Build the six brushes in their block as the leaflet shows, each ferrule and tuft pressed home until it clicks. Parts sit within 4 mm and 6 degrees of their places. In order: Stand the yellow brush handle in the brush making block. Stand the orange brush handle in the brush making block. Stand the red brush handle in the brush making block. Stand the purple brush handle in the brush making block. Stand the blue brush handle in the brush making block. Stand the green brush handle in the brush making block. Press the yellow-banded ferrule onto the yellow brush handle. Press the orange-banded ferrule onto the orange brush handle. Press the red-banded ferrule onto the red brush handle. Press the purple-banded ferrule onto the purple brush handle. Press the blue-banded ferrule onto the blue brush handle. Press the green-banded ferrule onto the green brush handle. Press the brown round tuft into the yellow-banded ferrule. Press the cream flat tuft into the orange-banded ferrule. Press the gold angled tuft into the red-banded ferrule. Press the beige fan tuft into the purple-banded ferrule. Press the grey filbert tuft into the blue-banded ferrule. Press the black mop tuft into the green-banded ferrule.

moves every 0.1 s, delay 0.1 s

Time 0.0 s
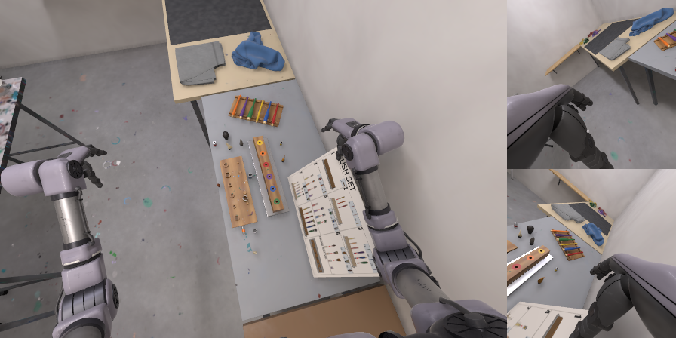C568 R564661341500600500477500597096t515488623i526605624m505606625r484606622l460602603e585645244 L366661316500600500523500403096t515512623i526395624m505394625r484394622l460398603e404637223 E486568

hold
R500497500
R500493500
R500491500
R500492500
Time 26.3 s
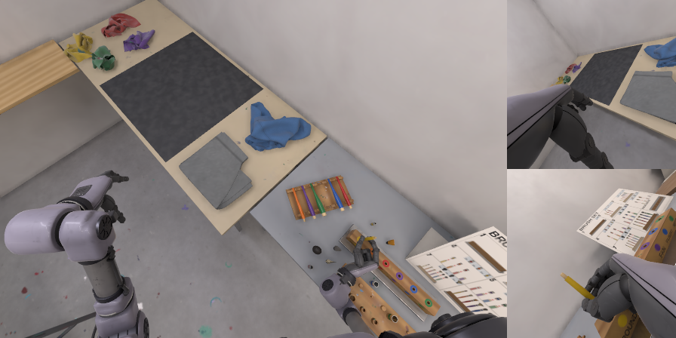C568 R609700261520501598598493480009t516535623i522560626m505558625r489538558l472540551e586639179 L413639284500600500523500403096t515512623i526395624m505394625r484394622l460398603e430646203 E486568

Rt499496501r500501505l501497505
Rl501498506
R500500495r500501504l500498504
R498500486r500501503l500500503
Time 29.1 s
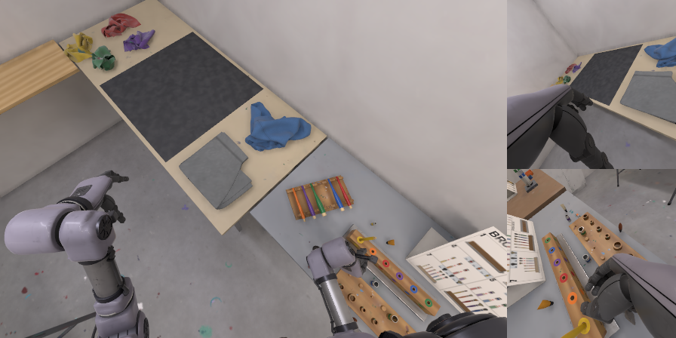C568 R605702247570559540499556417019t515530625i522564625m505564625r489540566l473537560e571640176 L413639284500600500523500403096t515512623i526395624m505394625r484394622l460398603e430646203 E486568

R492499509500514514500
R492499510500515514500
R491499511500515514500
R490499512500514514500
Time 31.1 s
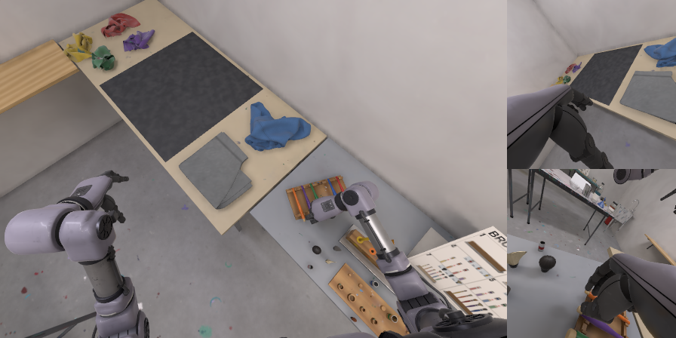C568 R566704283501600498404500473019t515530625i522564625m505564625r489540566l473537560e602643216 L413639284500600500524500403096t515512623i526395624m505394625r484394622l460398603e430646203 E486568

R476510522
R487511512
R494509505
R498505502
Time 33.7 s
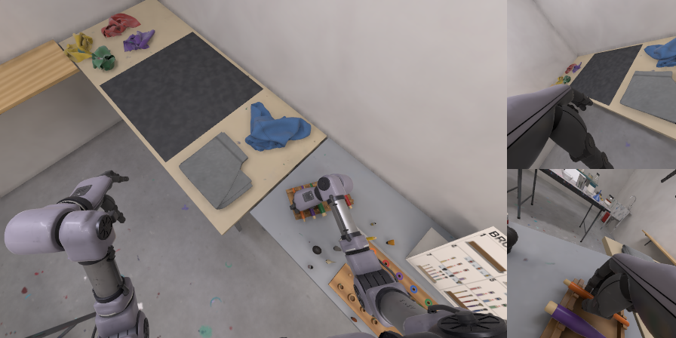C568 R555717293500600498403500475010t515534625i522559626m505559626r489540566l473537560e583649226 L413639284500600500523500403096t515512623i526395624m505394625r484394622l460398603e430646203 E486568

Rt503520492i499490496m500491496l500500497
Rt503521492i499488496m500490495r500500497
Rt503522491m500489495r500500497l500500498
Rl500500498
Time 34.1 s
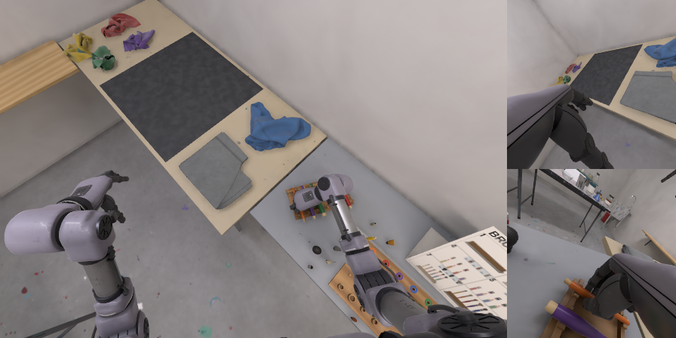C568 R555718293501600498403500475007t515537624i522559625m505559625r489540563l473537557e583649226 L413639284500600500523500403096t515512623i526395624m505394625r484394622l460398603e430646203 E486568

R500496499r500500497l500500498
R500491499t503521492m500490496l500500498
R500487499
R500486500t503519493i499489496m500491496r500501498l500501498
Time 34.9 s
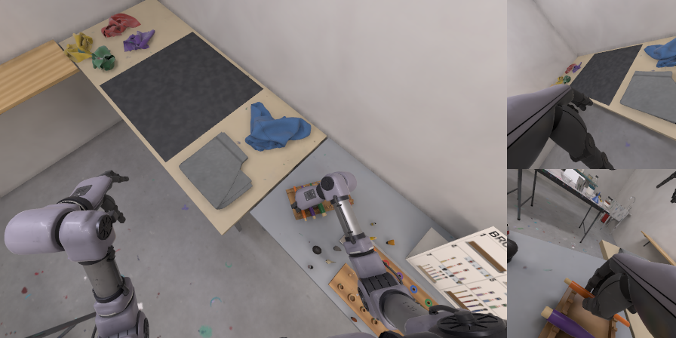C568 R555710293501600498403500475007t515536624i522559625m505559625r488541557l473538552e586649225 L413639284500600500523500403096t515512623i526395624m505394625r484394622l460398603e430646203 E486568

Rr500502499l500501499
Rt503518493l500501499
Rr500496502
Rr500496502l500501500
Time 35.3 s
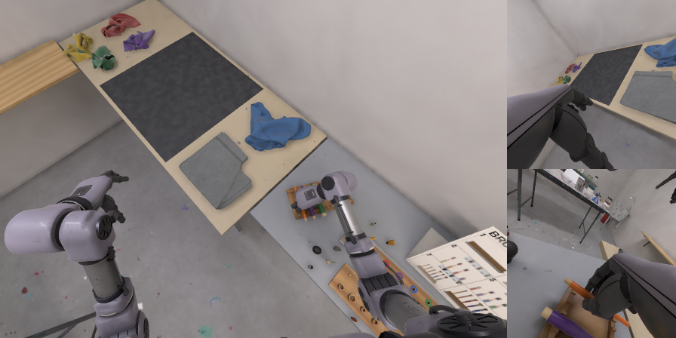C568 R555710293500600498403500475007t515536624i522559625m505559625r488543556l472540551e586649225 L413639284500600500523500403096t515512623i526395624m505394625r484394622l460398603e430646203 E486568

Rr500496502
Ri499489496r500498501
hold
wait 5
R507499493
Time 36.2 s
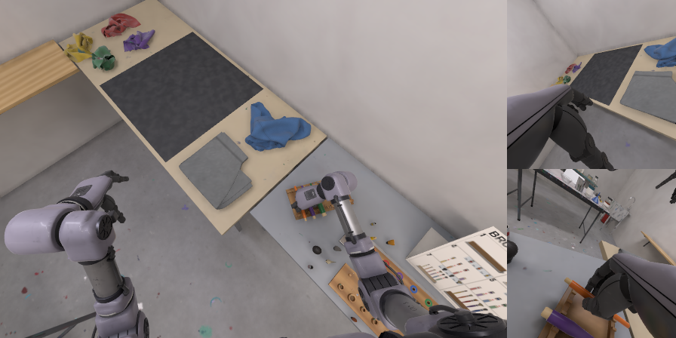C568 R555710293500600498403500475007t515536624i522559625m505559625r489538558l472540551e586649225 L413639284500600500523500403096t515512623i526395624m505394625r484394622l460398603e430646203 E486568

R515499485
R525499473
R532498465
R538497459
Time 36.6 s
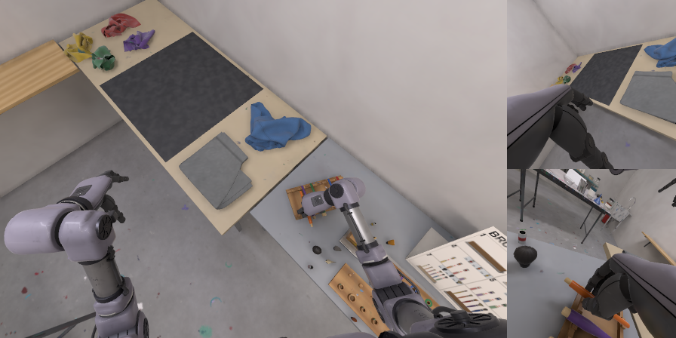C568 R562709285501600498403500475007t515536624i522559625m505559625r489538559l472540551e593647219 L413639284500600500523500403096t515512623i526395624m505394625r484394622l460398603e430646203 E486568

R540496458
R538495459500498499500
R538494460499496496500
R537494461498492492500
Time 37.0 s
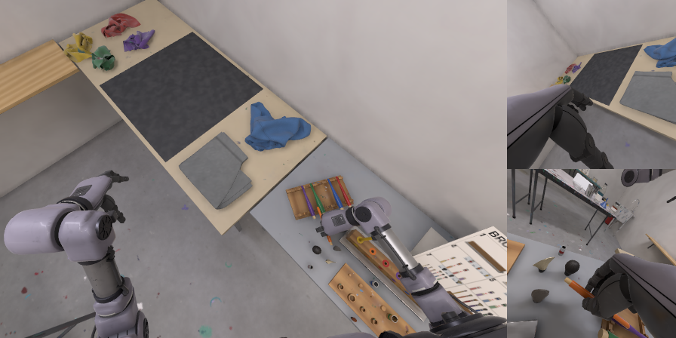C568 R578708268502600498404502473007t515536624i522559625m505559625r489538558l472540551e616634206 L413639284500600500523500403096t515512623i526395624m505394625r484394622l460398603e430646203 E486568

R538494461497489489500
R536494462497488487500
R534493465497487486500
R531492467497486486500
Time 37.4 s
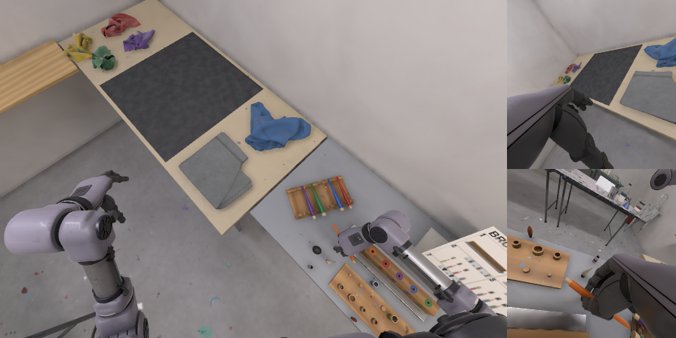C568 R595705251519598497411516458007t515536624i522559625m505559625r489538558l472540551e630619200 L413639284500600500523500403096t515512623i526395624m505394625r484394622l460398603e430646203 E486568

R527492471497487486500
R525492473497487486500
R523492476497487486500
R522492478496486485500
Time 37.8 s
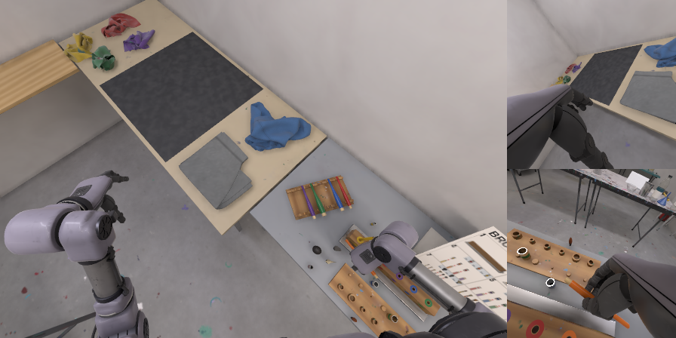C568 R607701239538592499425530441007t515536624i522559625m505559625r489538558l472540551e634612194 L413639284500600500523500403096t515512623i526395624m505394625r484394622l460398603e430646203 E486568

R520492480496487485500
R518492482497487485500
R517492484498487485500
R515492486497486485500
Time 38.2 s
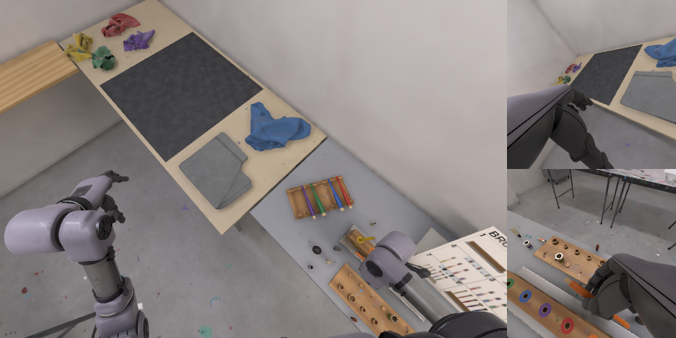C568 R616697232556583504445541427007t515536624i522559625m505559625r489538558l472540551e627615184 L413639284500600500523500403096t515512623i526395624m505394625r484394622l460398603e430646203 E486568

R513492487497487485500
R512492489497487485500
R512491490497487485500
R510491492497486485500
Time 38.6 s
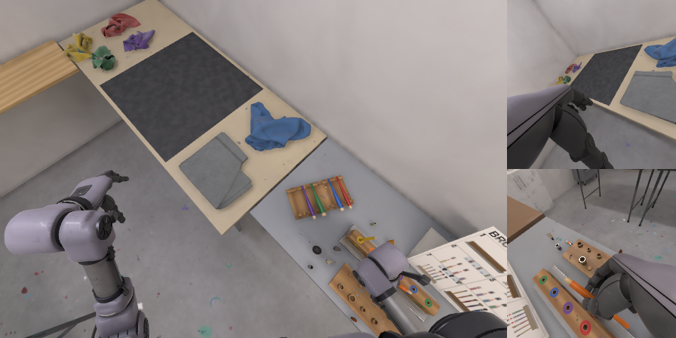C568 R622693227570570513469547417007t515536624i522559625m505559625r489538558l472540551e612622173 L413639284500600500524500403096t515512623i526395624m505394625r484394622l460398603e430646203 E486568

R508492493497486485500
R507492494497487485500
R507492495497487485500
R507492497497486485500
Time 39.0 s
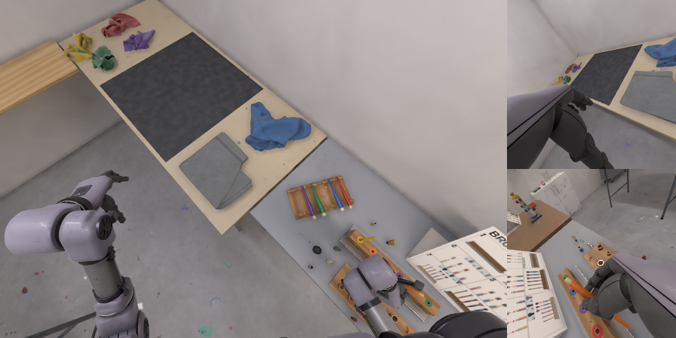C568 R627689225579555525495547412007t515536624i522559625m505558625r489538558l472540551e599624165 L413639284500600500524500403096t515512623i526395624m505394625r484394622l460398603e430646203 E486568

R505492499497486485500
R503492501497486485500
R502493502498486486500
R502493503498486486500
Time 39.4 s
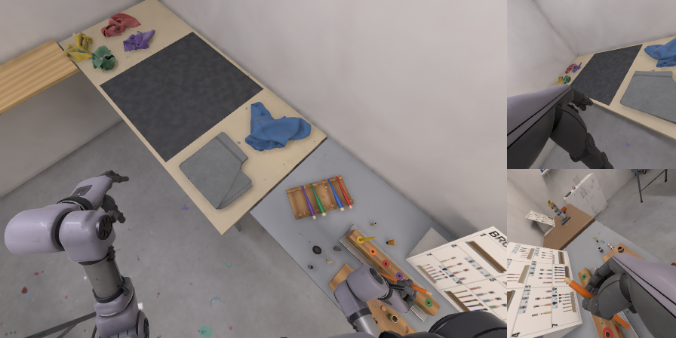C568 R629685225583540539523541411007t515536624i522559625m505558625r489538558l472540551e590624160 L413639284500600500524500403096t515512623i526395624m505394625r484394622l460398603e430646203 E486568

R501493504497487486500
R500492506497487486500
R499492508498486486500
R498493509498486486500
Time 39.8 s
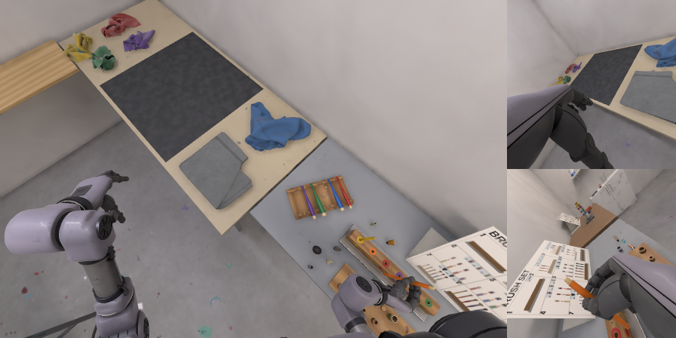C568 R629681228581525554546530417007t515536624i522559625m505558625r489538558l472540551e586624158 L413639284500600500524500403096t515512623i526395624m505394625r484394622l460398603e430646203 E486568

R497494511497486486500
R495494513497487486500
R494493515497487486500
R492494518498486486500
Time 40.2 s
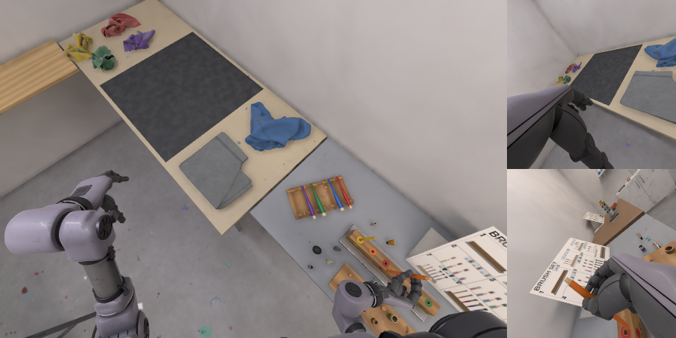C568 R627678233572512568566515427007t515536624i522559625m505558625r489538558l472540551e585624159 L413639284500600500523500403096t515512623i526395624m505394625r484394622l460398603e430646203 E486568

R491496522498486486500
R488500526498489488500
R486504528498492491500
R486512525499495495500
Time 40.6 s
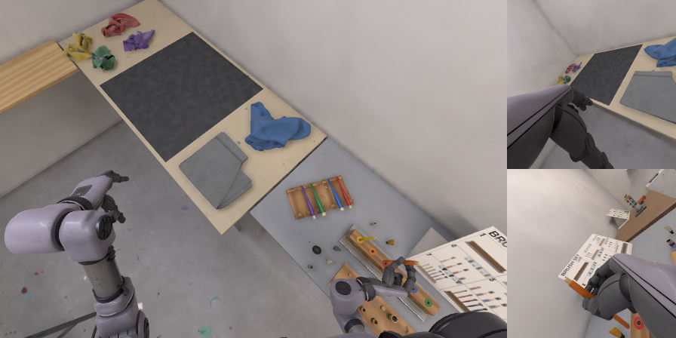C568 R622676243561502579579500439007t515536624i522559625m505558625r489538558l472540551e586627163 L413639284500600500524500403096t515512623i526395624m505394625r484394622l460398603e430646203 E486568

R489519519
R494521510
R498518503
R500511500
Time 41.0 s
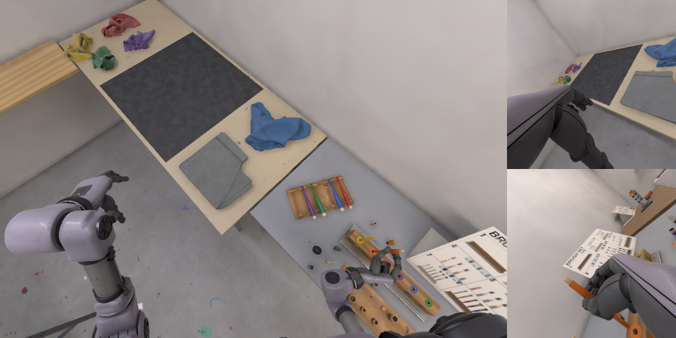C568 R619684250558500581581497442007t515536624i522559625m505558625r489538558l472540551e582634170 L413639284500600500524500403096t515512623i526395624m505394625r484394622l460398603e430646203 E486568

R500504500
hold
hold
hold
R500502500500500499500
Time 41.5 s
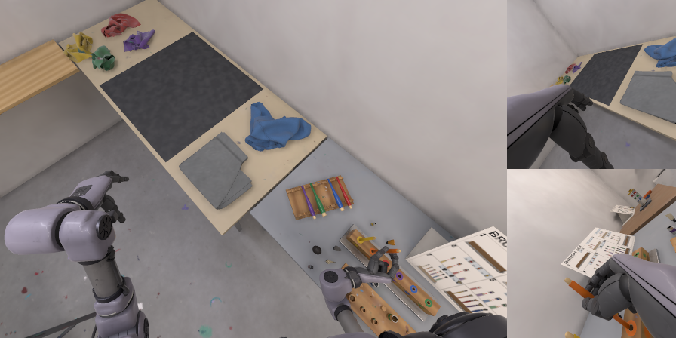C568 R618686250558501581581497442007t515536624i522559625m505558625r489538558l472540551e582636172 L413639284500600500523500403096t515512623i526395624m505394625r484394622l460398603e430646203 E486568

R500503500
R500503500500500499500
R500503500
hold
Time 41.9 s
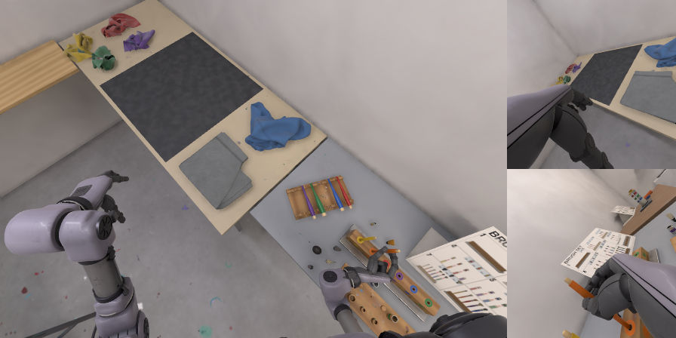C568 R618687250558500581581496442007t515536624i522559625m505558625r489538558l472540551e582636172 L413639284500600500523500403096t515512623i526395624m505394625r484394622l460398603e430646203 E486568

R500501500
R500501500
R500502500
hold
R500501500
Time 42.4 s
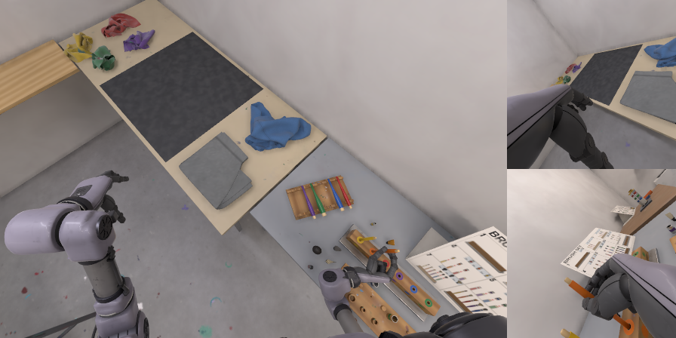C568 R618687250558500581581496442007t515536624i522559625m505558625r489538558l472540551e581637173 L413639284500600500523500403096t515512623i526395624m505394625r484394622l460398603e430646203 E486568

R500502500
R500503500
R500504500
R500505500
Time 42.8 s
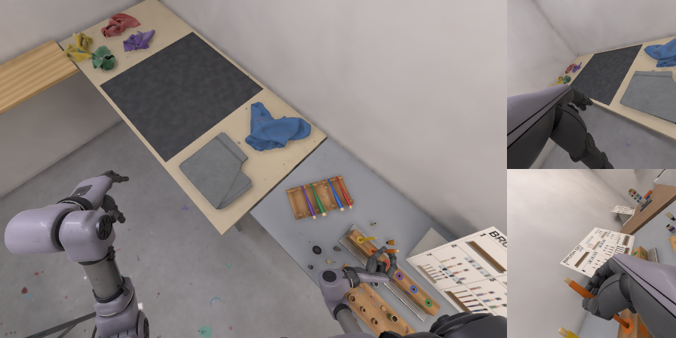C568 R618688250558500581581496442007t515536624i522559625m505558625r489538558l472540551e581637173 L413639284500600500523500403096t515512623i526395624m505394625r484394622l460398603e430646203 E486568

R500505500
R500505500
R500506500
R500506500
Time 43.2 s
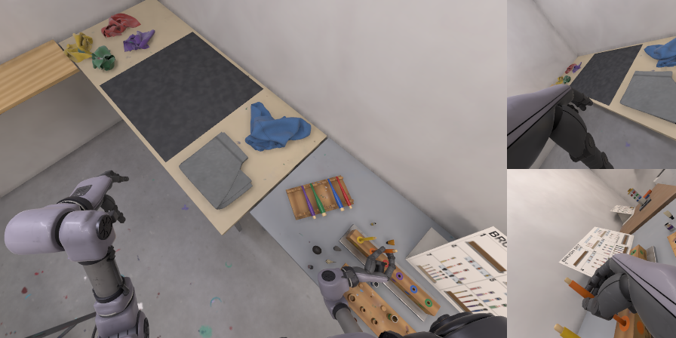C568 R618690250558500581581496442007t515536624i522559625m505558625r489538558l472540551e581638175 L413639284500600500523500403096t515512623i526395624m505394625r484394622l460398603e430646203 E486568

R500505500
R500505500
R500506500
R500506500
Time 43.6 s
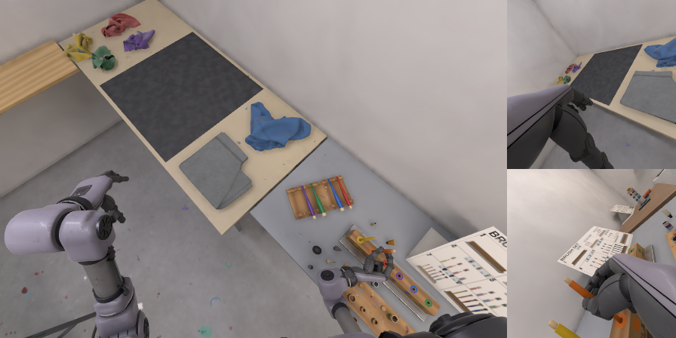C568 R618693250558500581581496442007t515536624i522559625m505558625r489538558l472540551e580639176 L413639284500600500523500403096t515512623i526395624m505394625r484394622l460398603e430646203 E486568

R500506500
R500505500
R500505500
R500505500
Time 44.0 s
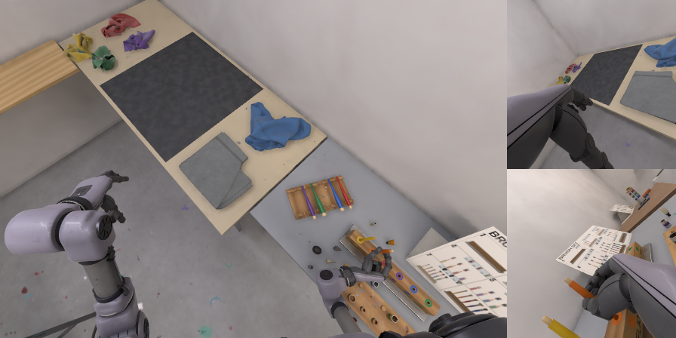C568 R618695250558500581581496442007t515536624i522559625m505558625r489538558l472540551e580640178 L413639284500600500523500403096t515512623i526395624m505394625r484394622l460398603e430646203 E486568

R500506500
R500505500
hold
R500501500
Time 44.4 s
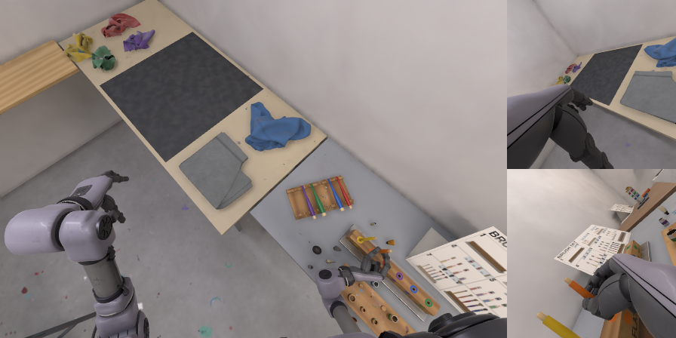C568 R618697250558500581581496442007t516536624i522559625m505558625r489538558l472540551e579641179 L413639284500600500523500403096t515512623i526395624m505394625r484394622l460398603e430646203 E486568

hold
hold
R500500500
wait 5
Rt501509497i500494498m500496498
Rt501500500i500499500m500499500
Rt500499500i500501500m500501500
Ri500501500
Rt500500499i500501500m500501500
Rt500499500i500501500m500501500
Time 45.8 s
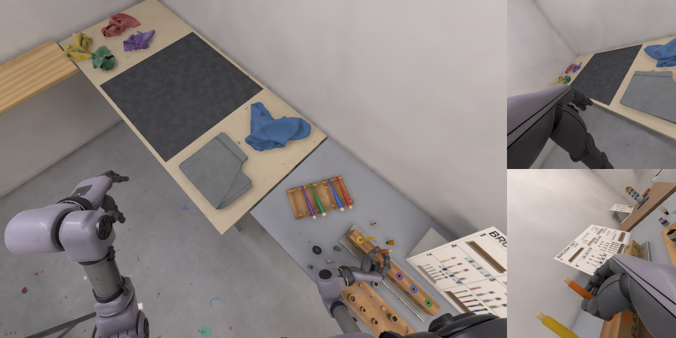C568 R618697250558500581581496442011t516534624i522561626m505560625r489538558l472540551e579641179 L413639284500600500523500403096t515512623i526395624m505394625r484394622l460398603e430646203 E486568

Rt500495500i500505500m500505500
Rt499494500m500505500r500501504l500498504
Ri500503500l500499504
Rt499498500r500501505l500499504
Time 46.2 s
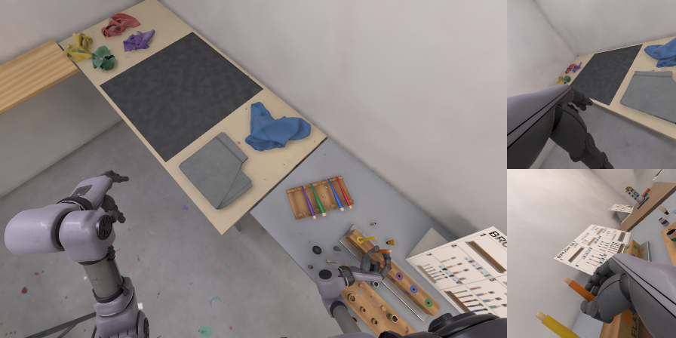C568 R618697250558500581581496442019t516530624i522565626m505564625r489538559l472540552e579641179 L413639284500600500523500403096t515512623i526395624m505394625r484394622l460398603e430646203 E486568

R497500496r500501504l500499504
R491500489r500501503l500499504
R489500486501502502500r500501502l500499503
R490501489504507506500l500499502
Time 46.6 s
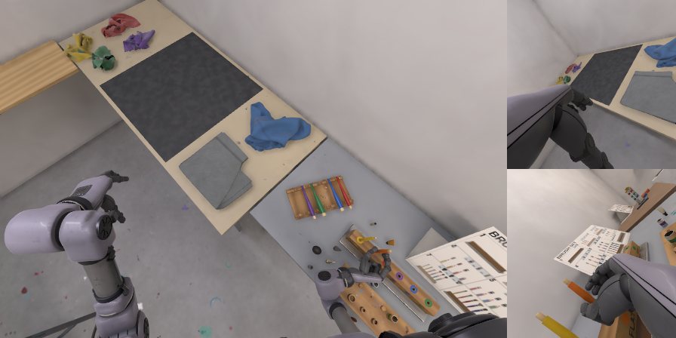C568 R617697248558500581581496442022t515528624i522565626m505565625r489539565l473538557e578640178 L413639284500600500523500403096t515512623i526395624m505394625r484394622l460398603e430646203 E486568

R492500495507510510500
R493500499508512512500
R493500500508513512500
R493500502509513512500
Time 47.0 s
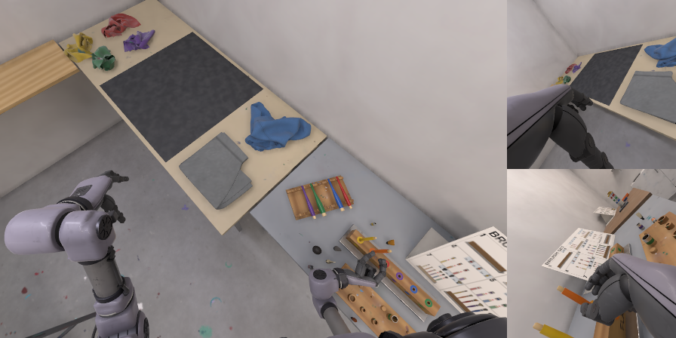C568 R614697245568502573573510432022t515528624i522565626m505565625r489540566l473537559e573640176 L413639284500600500524500403096t515512623i526395624m505394625r484394622l460398603e430646203 E486568

R493499503509512513500
R493499503509511514500
R493500503509511514500
R493500504509511513500
